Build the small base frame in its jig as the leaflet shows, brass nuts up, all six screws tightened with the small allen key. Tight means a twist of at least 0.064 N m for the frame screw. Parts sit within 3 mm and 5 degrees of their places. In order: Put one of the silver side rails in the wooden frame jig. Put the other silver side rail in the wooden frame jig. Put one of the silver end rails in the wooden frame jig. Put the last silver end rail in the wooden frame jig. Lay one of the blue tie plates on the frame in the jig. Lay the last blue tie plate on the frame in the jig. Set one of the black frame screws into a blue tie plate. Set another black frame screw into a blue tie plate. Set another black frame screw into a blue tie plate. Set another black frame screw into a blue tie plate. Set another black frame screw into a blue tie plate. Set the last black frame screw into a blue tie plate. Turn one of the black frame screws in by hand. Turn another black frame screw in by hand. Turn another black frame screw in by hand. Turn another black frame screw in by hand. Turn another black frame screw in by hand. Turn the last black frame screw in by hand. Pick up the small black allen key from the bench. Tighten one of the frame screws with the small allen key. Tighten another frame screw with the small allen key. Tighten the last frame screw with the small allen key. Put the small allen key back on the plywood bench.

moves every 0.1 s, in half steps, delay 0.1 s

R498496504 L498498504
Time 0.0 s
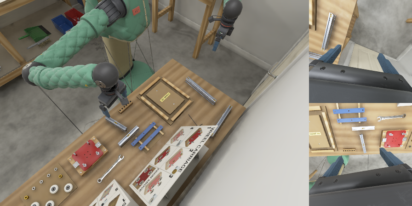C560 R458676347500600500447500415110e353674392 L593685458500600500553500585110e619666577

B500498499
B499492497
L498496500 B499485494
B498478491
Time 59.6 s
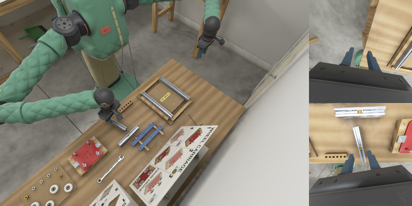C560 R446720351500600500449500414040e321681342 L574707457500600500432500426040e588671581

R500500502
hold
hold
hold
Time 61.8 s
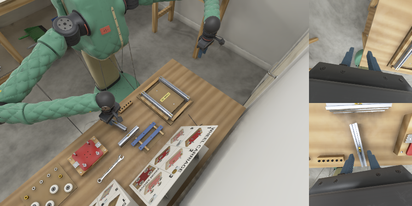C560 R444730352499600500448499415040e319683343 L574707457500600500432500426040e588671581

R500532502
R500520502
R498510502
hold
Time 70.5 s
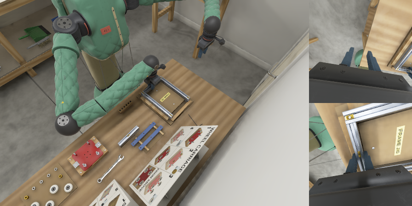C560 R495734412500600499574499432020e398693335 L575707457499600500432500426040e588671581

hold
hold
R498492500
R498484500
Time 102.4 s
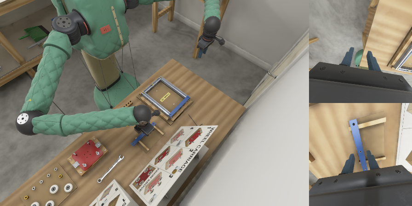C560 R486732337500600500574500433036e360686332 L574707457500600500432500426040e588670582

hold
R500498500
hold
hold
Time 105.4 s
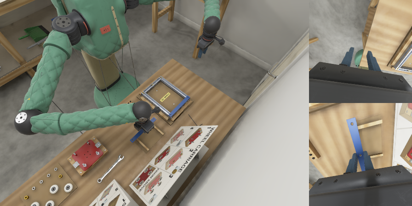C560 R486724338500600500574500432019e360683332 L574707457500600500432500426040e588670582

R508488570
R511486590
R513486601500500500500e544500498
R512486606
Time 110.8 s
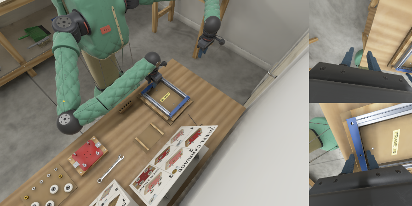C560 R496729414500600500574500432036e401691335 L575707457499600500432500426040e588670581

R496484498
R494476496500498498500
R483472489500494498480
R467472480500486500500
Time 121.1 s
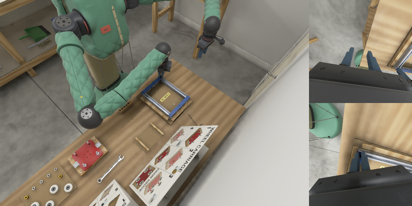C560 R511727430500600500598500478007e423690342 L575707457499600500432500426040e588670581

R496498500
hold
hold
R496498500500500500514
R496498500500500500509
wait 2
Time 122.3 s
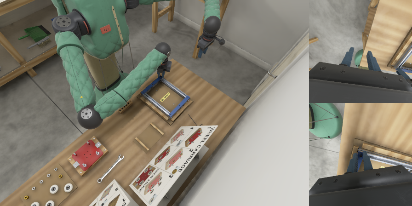C560 R510727430500600500598500478016e423690342 L575707457499600500432500426040e588670581

R492480496
R481476485
R466476472e461484482
R449478455
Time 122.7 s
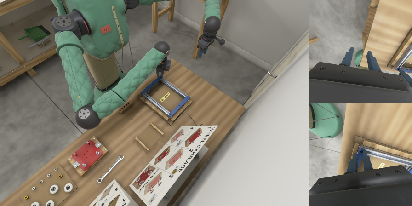C560 R508724427500600500598500478016e421689341 L575707457499600500432500426040e588670581

R433480442
R424484432
R420488428
R420492428
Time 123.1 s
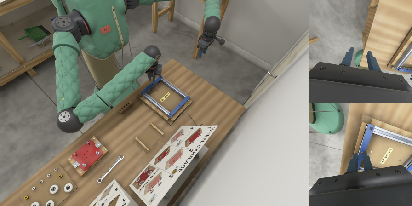C560 R494720415500600500598499478016e403686335 L574707457500600500432500426040e588670581

R418494426
R420502428
R420506430e380496496
R424510432e380494500
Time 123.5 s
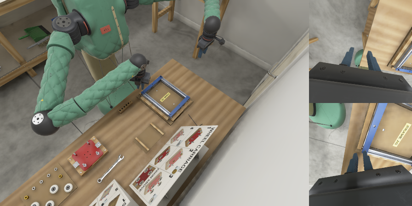C560 R478720400500600500598500478016e377685332 L575707457500600500432500426040e588670582

R426516432e384494506
R437526445
R454532458
R473536475
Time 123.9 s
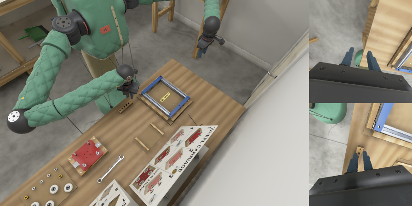C560 R463725387500600500598500478016e352683333 L574707457500600500432500426040e588671582

R487536491
R496530498
R500518502
R500510502
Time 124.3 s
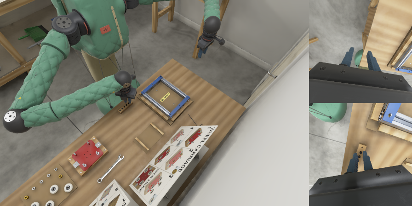C560 R461732385500600500598500478016e346686334 L574707457500600500432500426040e588670581

hold
R498500502
hold
hold
hold
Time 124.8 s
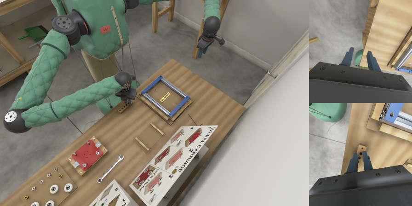C560 R461733385500600500598500478016e346687335 L574707457500600500432500426040e588670581

hold
hold
R500496504
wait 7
R500498502
R500500502
R498504502
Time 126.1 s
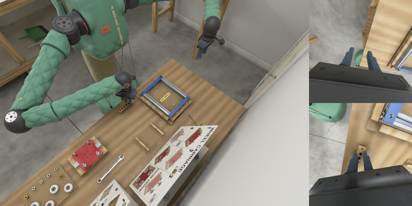C560 R461733385500600500598500478016e346687334 L574707457500600500432500426040e588670581

R498506502
R498508502
R498508502
R498506502
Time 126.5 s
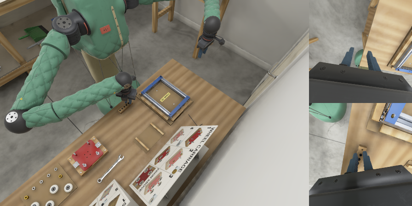C560 R461735385500600500598500478016e346687335 L574707457500600500432500426040e588670581

R500502500
R500500500
hold
R498498502500500500484
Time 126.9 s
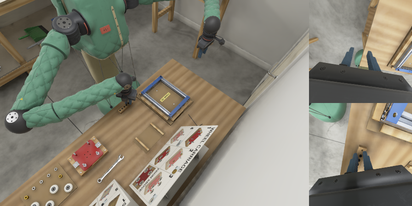C560 R461736385500600500598500478016e346688335 L574707457500600500432500426040e588670581

hold
hold
hold
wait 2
R498484502
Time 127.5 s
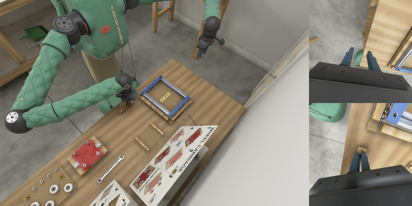C560 R461736385500600500598500478007e346688335 L574707457500600500432500426040e588670581

R498468502
R500444502
R498432502
R498438502
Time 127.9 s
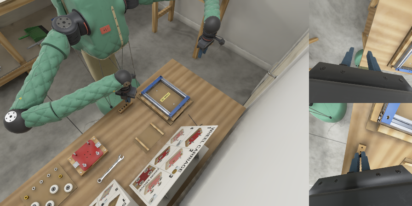C560 R461728385500600500598500478007e346686334 L574707457500600500432500426040e588670581

R498458502
R500478502
R500492500
hold
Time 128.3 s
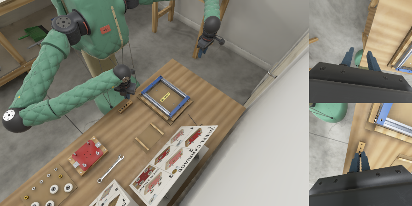C560 R461721385500600500598500478007e348683334 L574707457500600500432500426040e588670581

hold
R507496510e520498497
R517494519
R536490532
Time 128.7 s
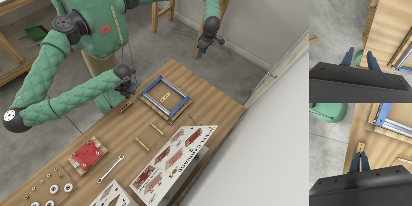C560 R462721386500600500598500478007e348682334 L574707457500600500432500426040e588670582

R553490547
R567490560
R578490570e628510495
R580494572e630506501
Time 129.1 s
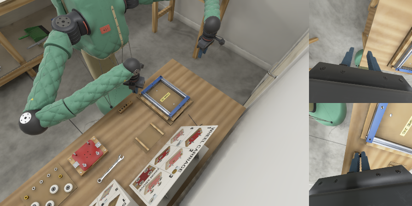C560 R474720396500600500598500478007e365684332 L574707457500600500432500426040e588670581

R580498572
R572502566
R563504557
R546508544
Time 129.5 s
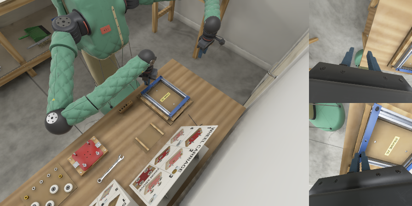C560 R491720410499600500598500478007e391685333 L575707457499600500432500426040e588670581

R529508526
R513506513
R502504504
R496502500
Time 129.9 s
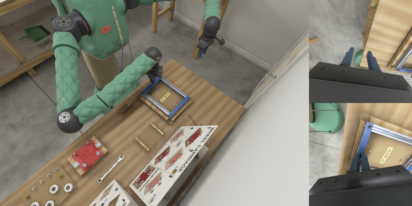C560 R497722415500600500598500478007e403686335 L575707457499600500432500426040e588670581

R496500500
R498500500
hold
hold
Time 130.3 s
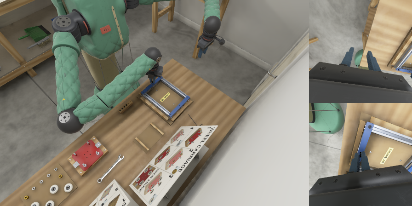C560 R497722415500600500598500478007e403687335 L575707458500600500432500426040e588670582

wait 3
R494496498
hold
hold
R498498500
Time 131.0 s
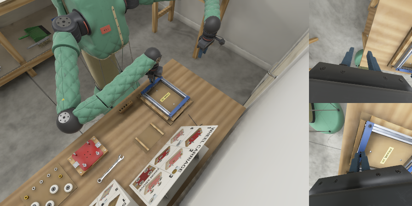C560 R497722415500600500598500478007e402687335 L575707457499600500432500426040e588670582

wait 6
R496502500
R496508498
R498510498
R498510500
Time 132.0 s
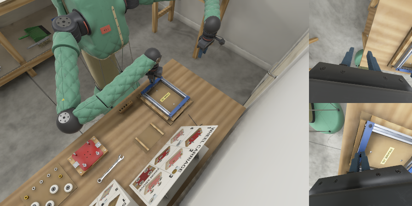C560 R497723415500600500598500478007e402688335 L575707457499600500432500426040e588670582

R498510500
R496508500
R496506500
R498504502
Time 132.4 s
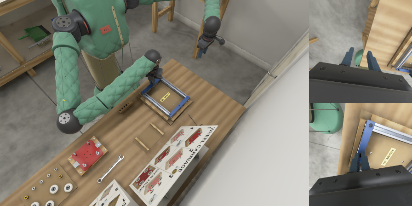C560 R497726415500600500598500478007e401689335 L575707457499600500432500426040e588670582

R498504502
R498504500
hold
R496498500
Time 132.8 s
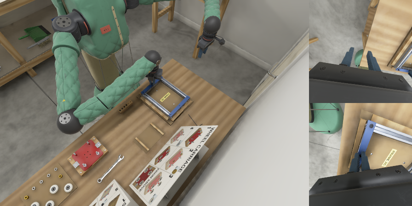C560 R497727415500600500598500478007e401690335 L575707457499600500432500426040e588670582

hold
hold
R496498500500500500514
R496498500500500500509
hold
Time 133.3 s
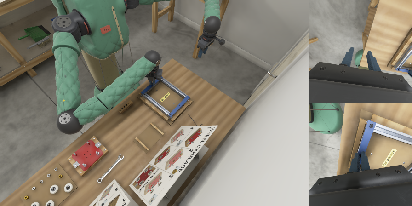C560 R497727415500600500598500478007e401690335 L575707457499600500432500426040e588670582

hold
hold
R498494500
R498490500
R494482496
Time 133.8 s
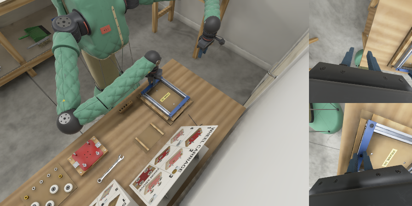C560 R497727415500600500598500478016e401690335 L575707457500600500432500426040e588670582

R485478489
R467476474
R450476459e433484486
R433480444e407486485
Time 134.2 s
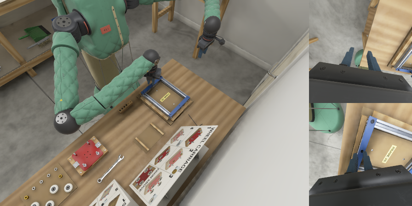C560 R494723412500600500598500478016e397688334 L575707457499600500432500426040e588670581

R420484432e385488486
R412492427e371492491
R412498427e372494499
R416506426e372496505
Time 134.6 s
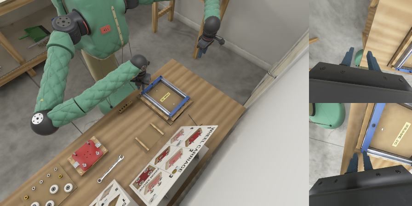C560 R478721399500600500598500478016e373684331 L574707457500600500432500426040e588670582

R420514430e382498512
R433526444e401502513
R452536459
R473540477
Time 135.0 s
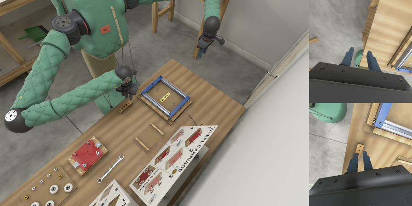C560 R462724385500600500598500478016e347683334 L574707457500600500432500426040e588670582

R487538491
R496526500
R498516502
R500506502
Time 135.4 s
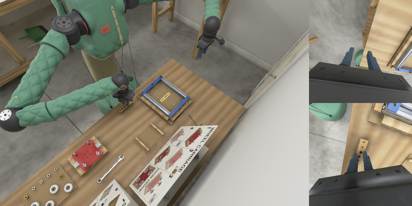C560 R458732381500600500598500478016e341685335 L574707457500600500432500426040e588670581

R500502502
hold
hold
hold
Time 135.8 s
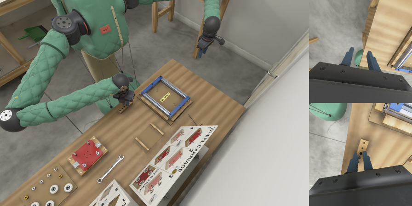C560 R458733381500600500598500478016e341686336 L574707457500600500432500426040e588670581

hold
hold
R500496504
hold
hold
R500498502
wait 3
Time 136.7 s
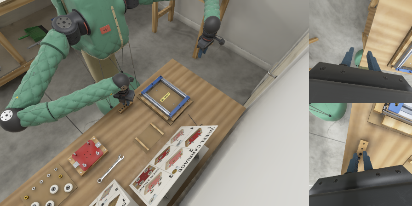C560 R458733382500600500598500478016e342686335 L574707457500600500432500426040e588670581

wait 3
R498502502
R498506504
R498508504
R500508502
R500506500
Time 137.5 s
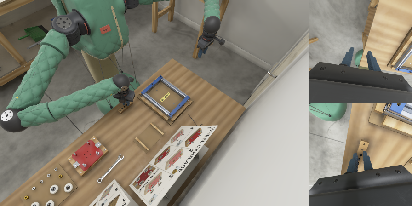C560 R458735382500600500598500478016e342686335 L574707457500600500432500426040e588670581

R498504500
R498502502
hold
hold
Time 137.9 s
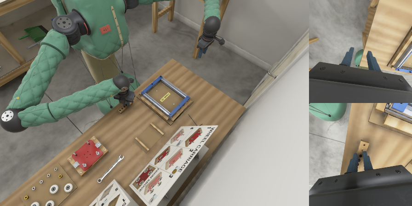C560 R458736382500600500598500478016e341687336 L574707457500600500432500426040e588670581

R498496502500500500484
hold
hold
hold
R500498500
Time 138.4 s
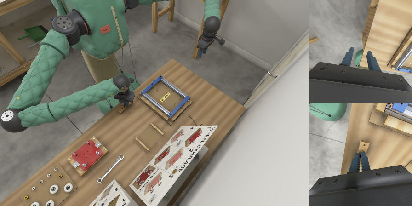C560 R458736382500600500598500478007e341687336 L574707457500600500432500426040e588670581

hold
hold
R498498502
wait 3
R498484502
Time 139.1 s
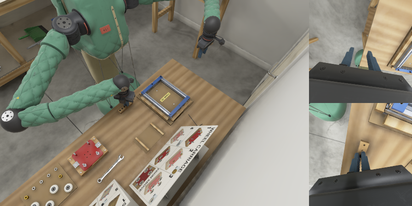C560 R458736382500600500598500478007e341687336 L574707457500600500432500426040e588670581

R498468502
R500444502
R500430502
R498440502
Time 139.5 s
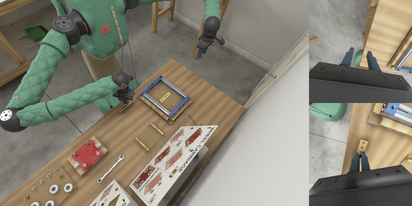C560 R458728382500600500598500478007e342685335 L574707457500600500432500426040e588670581

R498458502
R498478502
hold
hold
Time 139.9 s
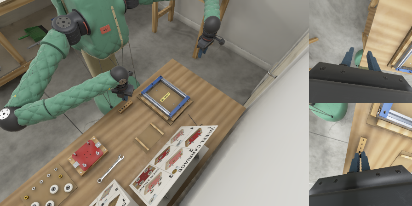C560 R458721382500600500598500478007e343682335 L574707457500600500432500426040e588670581

R506496506
R517494515e532498492
R536492528
R552492541
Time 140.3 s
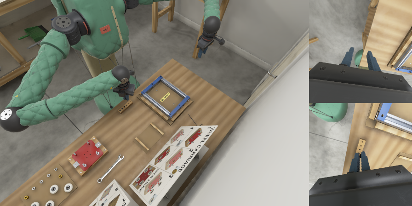C560 R461721384500600500598500478007e345682334 L574707457500600500432500426040e588670581

R567494552
R575494558
R569498554
R557502545
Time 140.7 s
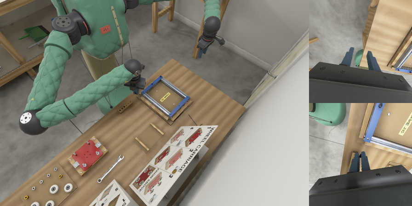C560 R476720394500600500598500478007e366683332 L575707457500600500432500426040e588670581

R538504532
R523504519
R509506510
R500506502
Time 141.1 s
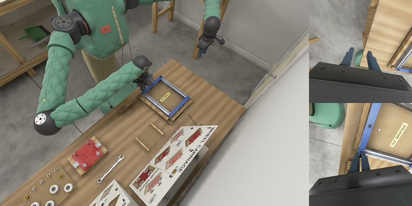C560 R483721400500600500598500478007e379685332 L574707457500600500432500426040e588670581

R498502500
R498500500
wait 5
R496498500
hold
hold
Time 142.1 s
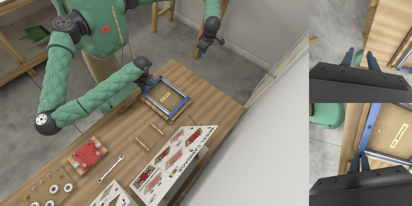C560 R483722400500600500598500478007e380686332 L575707457500600500432500426040e588670582

R498498500
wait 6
R496502500
R496508500e500500500
R498510500e500504500
